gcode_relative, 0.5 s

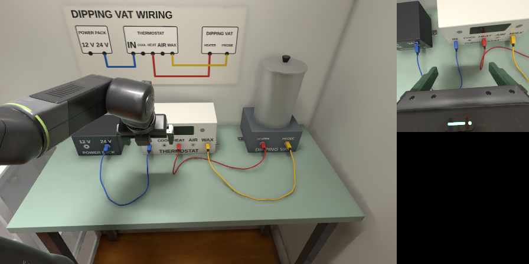R 451 83 158, 43 25 -87, 49 -87 0, 110. Camera 43 -270 593, 71 35 -61, 45 -89 2

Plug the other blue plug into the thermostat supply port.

M2
